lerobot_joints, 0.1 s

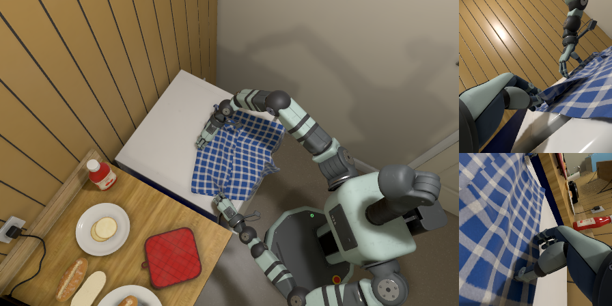R joints 130 49 -35 77 -47 -20 -78, 463 -545 14, 18 -17 -97, 77 63 4, 73, tips 13 -4 105, 18 83 105, 3 81 105, -10 78 102. L joints 57 -1 87 71 -13 2 -109, 477 -281 29, 18 -76 -62, -39 52 -76, 0, tips 12 -40 104, 21 -44 106, 4 -37 104, -11 -38 102. Torso joints 707. Camera 609 90 1417, -15 -36 -92, -96 28 5
{"right_j1.pos": 129.6, "right_j2.pos": 49.4, "right_j3.pos": -35.0, "right_j4.pos": 76.6, "right_j5.pos": -46.8, "right_j6.pos": -20.5, "right_j7.pos": -77.5, "right_grip.pos": 91, "right_thumb_x.pos": 13.0, "right_thumb_y.pos": -3.5, "right_thumb_z.pos": 104.6, "right_index_x.pos": 17.5, "right_index_y.pos": 83.4, "right_index_z.pos": 105.3, "right_middle_x.pos": 3.4, "right_middle_y.pos": 81.4, "right_middle_z.pos": 105.1, "right_ring_x.pos": -10.4, "right_ring_y.pos": 77.5, "right_ring_z.pos": 102.3, "left_j1.pos": 56.7, "left_j2.pos": -0.8, "left_j3.pos": 87.2, "left_j4.pos": 71.2, "left_j5.pos": -13.1, "left_j6.pos": 2.4, "left_j7.pos": -108.9, "left_grip.pos": 0, "left_thumb_x.pos": 12.4, "left_thumb_y.pos": -40.2, "left_thumb_z.pos": 104.2, "left_index_x.pos": 21.0, "left_index_y.pos": -43.7, "left_index_z.pos": 106.0, "left_middle_x.pos": 3.9, "left_middle_y.pos": -36.9, "left_middle_z.pos": 103.6, "left_ring_x.pos": -10.7, "left_ring_y.pos": -38.0, "left_ring_z.pos": 102.5, "t1.pos": 706.6}

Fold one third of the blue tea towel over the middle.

{"right_j1.pos": 129.4, "right_j2.pos": 49.6, "right_j3.pos": -34.9, "right_j4.pos": 76.4, "right_j5.pos": -46.9, "right_j6.pos": -20.5, "right_j7.pos": -77.6, "right_grip.pos": 90, "right_thumb_x.pos": 13.0, "right_thumb_y.pos": -2.8, "right_thumb_z.pos": 105.0, "right_index_x.pos": 17.4, "right_index_y.pos": 83.4, "right_index_z.pos": 105.3, "right_middle_x.pos": 3.4, "right_middle_y.pos": 81.0, "right_middle_z.pos": 105.1, "right_ring_x.pos": -10.4, "right_ring_y.pos": 77.8, "right_ring_z.pos": 102.3, "left_j1.pos": 56.4, "left_j2.pos": -0.7, "left_j3.pos": 86.0, "left_j4.pos": 77.4, "left_j5.pos": -13.5, "left_j6.pos": 12.4, "left_j7.pos": -110.5, "left_grip.pos": 1, "left_thumb_x.pos": 14.9, "left_thumb_y.pos": -57.5, "left_thumb_z.pos": 96.4, "left_index_x.pos": 15.7, "left_index_y.pos": -28.2, "left_index_z.pos": 99.4, "left_middle_x.pos": 4.0, "left_middle_y.pos": -34.0, "left_middle_z.pos": 102.0, "left_ring_x.pos": -10.7, "left_ring_y.pos": -38.8, "left_ring_z.pos": 102.4, "t1.pos": 706.5}
